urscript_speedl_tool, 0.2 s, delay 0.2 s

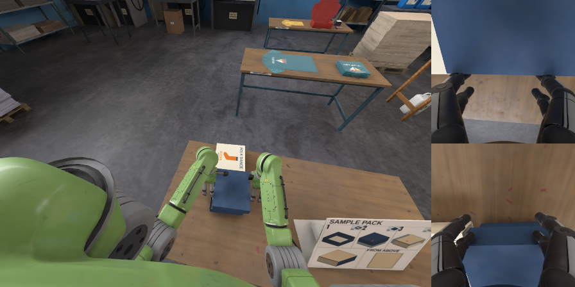R 203 737 276, -1 100 0, -13 0 -99, 112, tips 18 -64 147, 18 64 147, -18 64 146, -18 -64 146. L -27 739 305, 3 100 0, -13 0 -99, 112, tips 19 64 147, 18 -64 147, -18 -63 147, -18 64 147. Base. Camera 852, 0 79 61, 100 0 0

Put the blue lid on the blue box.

speedl(in_tool([-0.033, -0.002, 0.001, -0.01, 0.00, -0.03]), a=5) # right
rq_move(29) # right
set_thumb([0.000, 0.000, 0.000]) # right
set_index([0.000, 0.000, 0.000]) # right
set_middle([0.000, 0.000, 0.000]) # right
set_ring([0.000, 0.000, 0.000]) # right
speedl(in_tool([-0.031, 0.006, -0.001, 0.00, -0.01, -0.03]), a=5) # left
rq_move(27) # left
set_thumb([0.000, 0.000, 0.000]) # left
set_index([0.000, 0.000, 0.000]) # left
set_middle([0.000, 0.000, 0.000]) # left
set_ring([0.000, 0.000, 0.000]) # left
set_base([0.000, 0.000, 0.00])
